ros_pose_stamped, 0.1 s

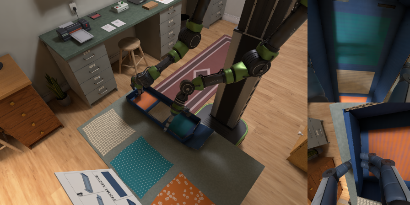R 538 -417 24, 1 -25 -97, -5 97 -25, 4, tips 0 -11 143, 12 10 143, -12 10 144. L 523 -61 29, 2 -1 -100, 100 5 2, 126, tips 0 104 126, 12 -104 127, -12 -104 127. Base. Camera 1009 341 950, -40 -50 -77, -72 69 -7
right_pose: {position: {x: 0.5377, y: -0.4170, z: 0.0245}, orientation: {x: -0.023, y: 0.992, z: -0.128, w: 0.001}}
right_gripper: {position: 0.0039}
right_thumb: {thumb_x: 0.0000, thumb_y: -0.0109, thumb_z: 0.1434}
right_index: {index_x: 0.0115, index_y: 0.0101, index_z: 0.1435}
right_middle: {middle_x: -0.0115, middle_y: 0.0100, middle_z: 0.1436}
left_pose: {position: {x: 0.5229, y: -0.0606, z: 0.0289}, orientation: {x: 0.688, y: 0.725, z: 0.003, w: 0.008}}
left_gripper: {position: 0.1261}
left_thumb: {thumb_x: 0.0000, thumb_y: 0.1035, thumb_z: 0.1264}
left_index: {index_x: 0.0115, index_y: -0.1037, index_z: 0.1273}
left_middle: {middle_x: -0.0115, middle_y: -0.1045, middle_z: 0.1268}
base: {forward: 0.0000, left: 0.0000, turn_left: 0.000}

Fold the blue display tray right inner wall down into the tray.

right_pose: {position: {x: 0.5384, y: -0.4169, z: 0.0245}, orientation: {x: -0.023, y: 0.991, z: -0.130, w: 0.001}}
right_gripper: {position: 0.0003}
right_thumb: {thumb_x: 0.0000, thumb_y: -0.0054, thumb_z: 0.1405}
right_index: {index_x: 0.0115, index_y: 0.0061, index_z: 0.1420}
right_middle: {middle_x: -0.0115, middle_y: 0.0060, middle_z: 0.1421}
left_pose: {position: {x: 0.5212, y: -0.0595, z: 0.0225}, orientation: {x: 0.688, y: 0.726, z: 0.003, w: 0.006}}
left_thumb: {thumb_x: 0.0000, thumb_y: 0.0964, thumb_z: 0.1326}
left_index: {index_x: 0.0115, index_y: -0.1033, index_z: 0.1274}
left_middle: {middle_x: -0.0115, middle_y: -0.1007, middle_z: 0.1304}
